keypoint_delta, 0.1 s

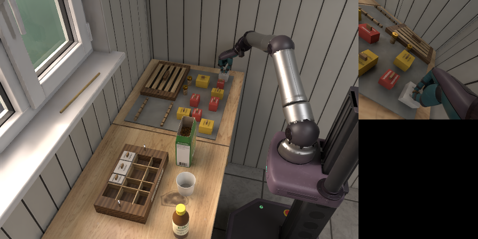R 246 982 1425, 0 100 0, -96 0 29, 0, tips 15 37 125, 16 54 126, 7 43 74, -10 40 66, -22 39 60. Base. Camera 1052, 0 69 72, 100 1 0

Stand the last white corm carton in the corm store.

R500498500505499498496499501t501508496i501489496m500500498r500500498l501500498 B500500500
